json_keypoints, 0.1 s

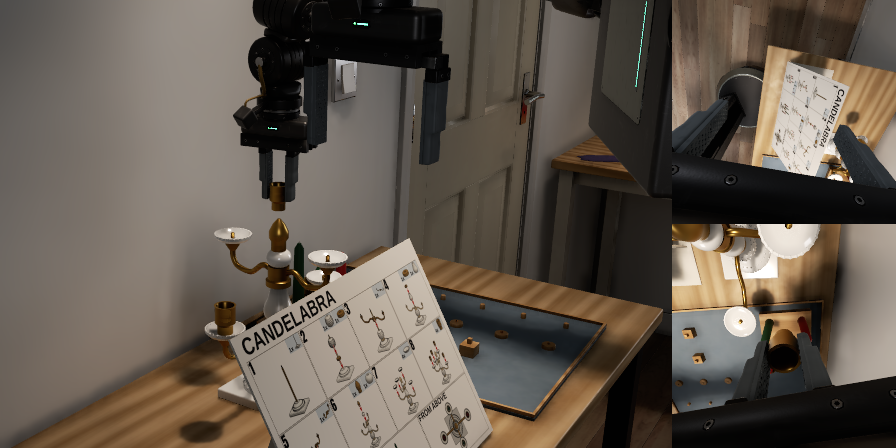R 576 -298 1083, 0 0 -100, 96 -29 0, 28. L 419 294 1308, 0 0 -100, 87 -50 0, 110. Camera 399 1167 1507, 5 -95 -31, -100 -7 3
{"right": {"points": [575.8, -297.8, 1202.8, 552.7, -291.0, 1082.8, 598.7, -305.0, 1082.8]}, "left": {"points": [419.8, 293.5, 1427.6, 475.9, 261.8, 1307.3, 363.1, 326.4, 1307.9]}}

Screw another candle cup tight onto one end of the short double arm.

{"right": {"points": [609.9, -243.2, 1212.7, 591.1, -244.2, 1092.7, 628.7, -242.7, 1092.7]}, "left": {"points": [419.6, 293.9, 1427.7, 475.6, 262.1, 1307.4, 362.8, 326.7, 1308.0]}}
